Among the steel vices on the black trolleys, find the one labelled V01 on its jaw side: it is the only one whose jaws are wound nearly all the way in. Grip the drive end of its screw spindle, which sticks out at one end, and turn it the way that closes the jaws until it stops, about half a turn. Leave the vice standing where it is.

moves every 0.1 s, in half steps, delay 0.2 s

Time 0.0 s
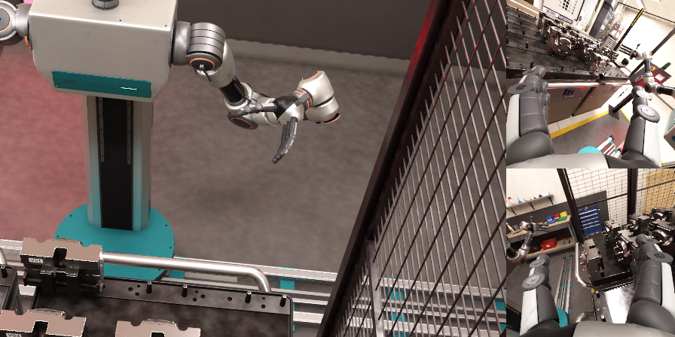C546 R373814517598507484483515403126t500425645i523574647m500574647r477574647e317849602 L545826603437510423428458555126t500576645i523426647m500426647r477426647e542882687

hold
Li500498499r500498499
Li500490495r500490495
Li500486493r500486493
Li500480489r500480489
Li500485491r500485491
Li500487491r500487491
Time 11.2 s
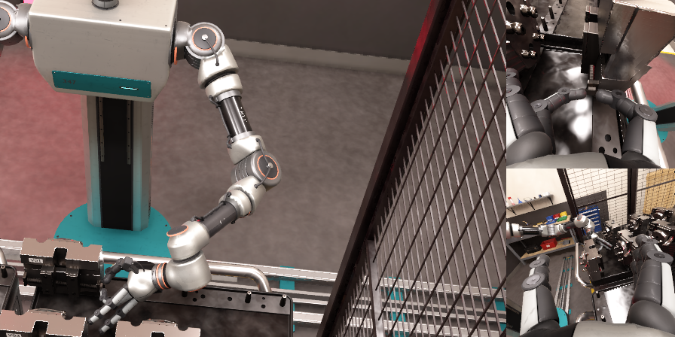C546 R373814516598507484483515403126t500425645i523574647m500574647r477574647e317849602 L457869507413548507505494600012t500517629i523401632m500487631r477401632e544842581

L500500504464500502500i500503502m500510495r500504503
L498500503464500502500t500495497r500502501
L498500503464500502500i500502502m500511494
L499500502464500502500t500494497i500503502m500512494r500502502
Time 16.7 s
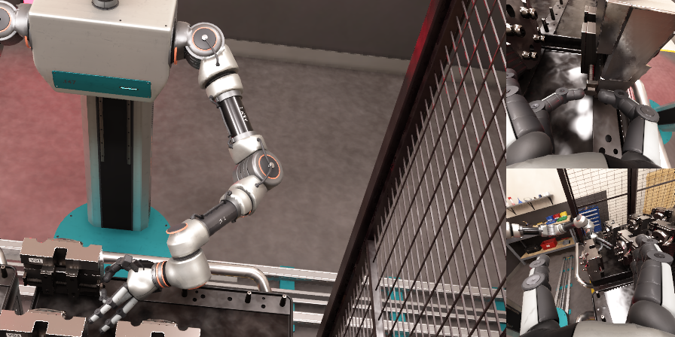C546 R373814517598507484483515403126t500425645i523574647m500574647r477574647e317849602 L457869507413549506504495600017t500519629i523398629m500485631r477397629e545841581

Lt500496500m500499500
Lt500496500
Lt500498498m500506497r500501501
L500500500493500500500i500502502m500507497r500503503
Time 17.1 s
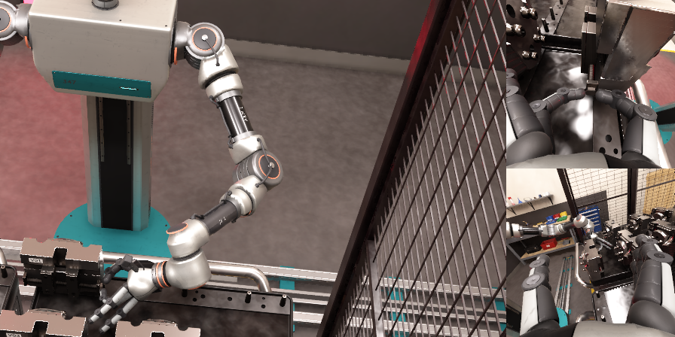C546 R373814517598507484483515403126t500425645i523574647m500574647r477574647e317849602 L457869507413549506504495600014t500516630i523398629m500485631r477397629e545841581

L500500500476500502500i500503503r500504504e519504511
L499500502464500502500t500498498i500504504m500507497r500505504
L501502503462500501500t500496498i500505504r500502502
L501500503462500501500i500503502m500507497r500501501
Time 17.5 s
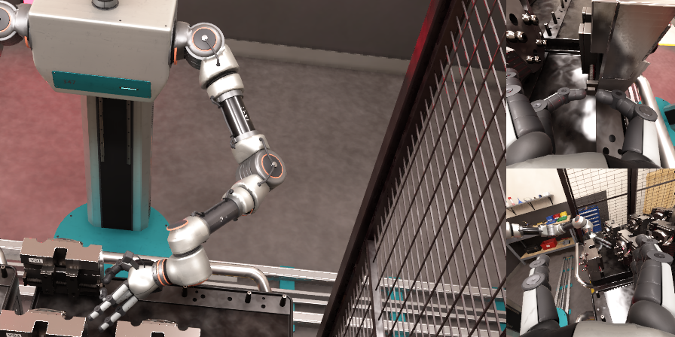C546 R373814517598507484483515403126t500425645i523574647m500574647r477574647e317849602 L457869507413548498504511599013t500516629i523400632m500486630r477401632e548842584

L498500503462500501500t500495498i500501501m500508496r500502502
L499500502461500503500i500502502m500509495r500501501
L499500502461500503500t500494497i500503502m500510495
L499502502462500501500i500501500m500511494
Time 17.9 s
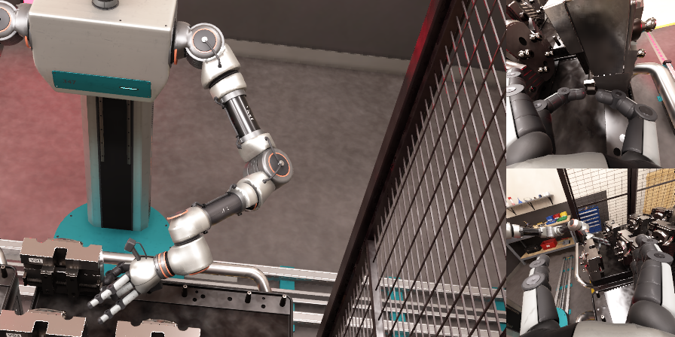C546 R373814517598507484483515403126t500425645i523574647m500574647r477574647e317849602 L457869507412545485504539592012t500516629i523403634m500486631r477403634e553846589

L499502502462500501500
L499502502461500503500t500492496i500502502m500513493r500501501
L499502502461500503500i500504503
L497502501462500501500t500491495m500514492
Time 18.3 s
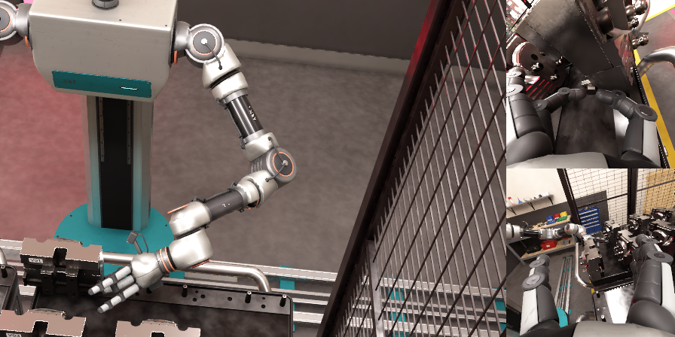C546 R373814517598507484483515403126t500425645i523574647m500574647r477574647e317849602 L457869507412538473504564577012t500516629i523404635m500486630r477403634e555851595

L497502501462500501500i500501500m500515492r500501501e507516520
L498502499461500503500t500490494i500501501m500516491
L498502499461500503500
L498500499469500501500t500489494i500503502m500517490r500501501
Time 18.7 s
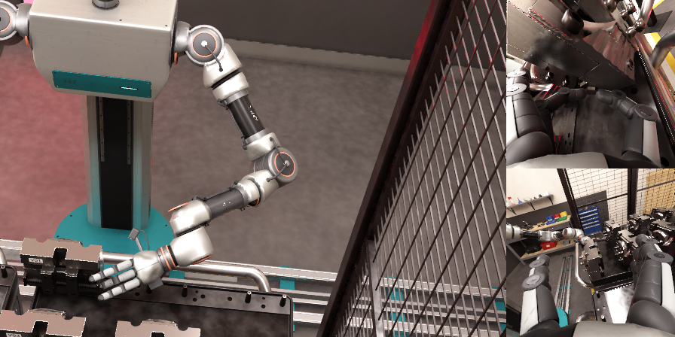C546 R373814517598507484483515403126t500425645i523574647m500574647r477574647e317849602 L457869507412528463503583555012t500516629i523408637m500487631r477404635e557855600

L498500499i500501500m500518489
hold
L498500499t500488493i500502501m500519488r500501501
hold
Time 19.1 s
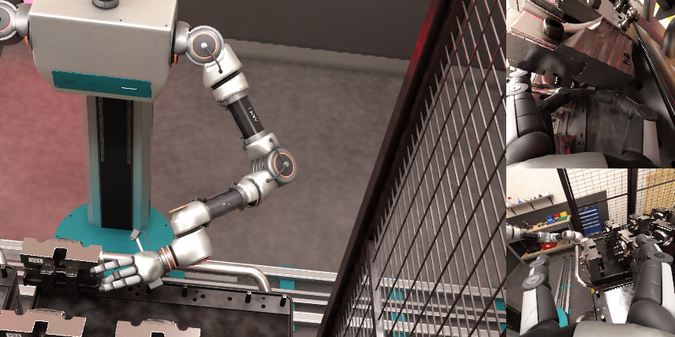C546 R373814517598507484483515403126t500425645i523574647m500574647r477574647e317849602 L457869507411523459503590544012t500516629i523410638m500487631r477405636e557858602

Lt500493496i500502501m500511494
L500500500t500501500i500499499m500501500r500499500
Lm500499500
Lt500502500m500498500
Lt500503500m500497500
L501500498t500504500i500498499m500495500r500498499
L501500498504500500500t500506500i500493496m500492500r500495496
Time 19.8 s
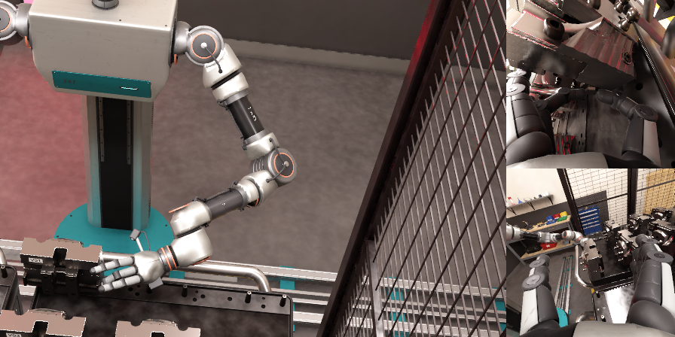C546 R373814517598507484483515403126t500425645i523574647m500574647r477574647e317849602 L457869507411523460503590544014t500517629i523410638m500486631r477406636e557858602

L500500500512500500500i500492494
L500500500522500499500i500491493r500494495
L501500498531500499500r500496496
L501498498535500500500i500495496r500497497
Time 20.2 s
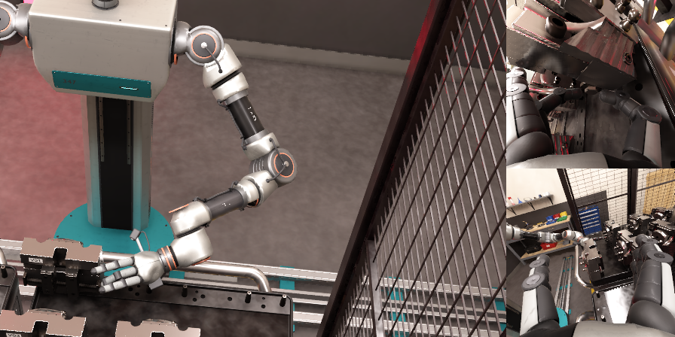C546 R373814517598507484483515403126t500425645i523574647m500574647r477574647e317849602 L457869507411525461503587549026t500523629i523404634m500479631r477402633e557856601

L500498500536500498500r500498498
L500498500537500496500
L500500500539500497500r500497498
L500500500538502499500r500496496
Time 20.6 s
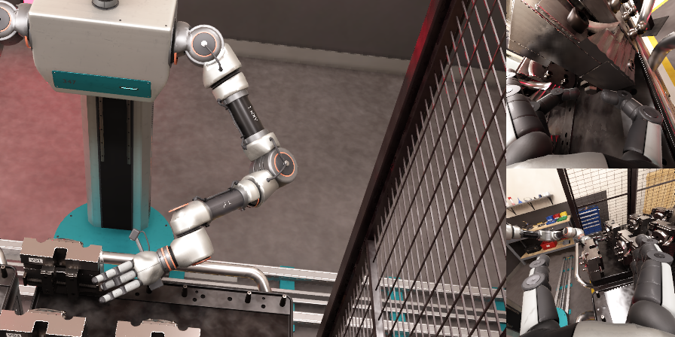C546 R373814517598507484483515403126t500425645i523574647m500574647r477574647e317849602 L457869507412535469503571570029t500524629i523398630m500477631r477401632e556852596

L499498497536502498500r500497497
L499498497536500498500
L499500497536500498500
L501498498536500498500
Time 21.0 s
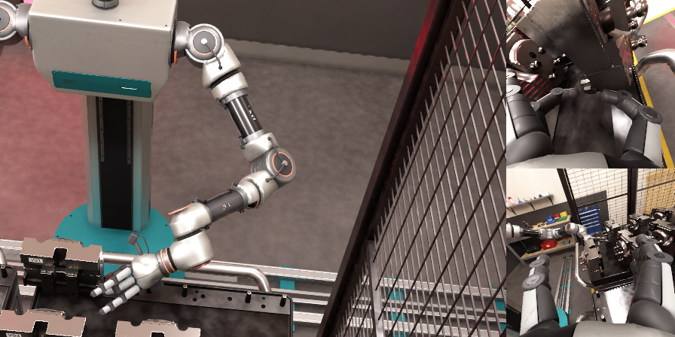C546 R373814517598507484483515403126t500425645i523574647m500574647r477574647e317849602 L457869507412543480504548587029t500524629i523398629m500477631r477398629e553848591

L498498499538500499500e484476472
L498500499538500499500
L499500497536500498500
L498500499536502498500
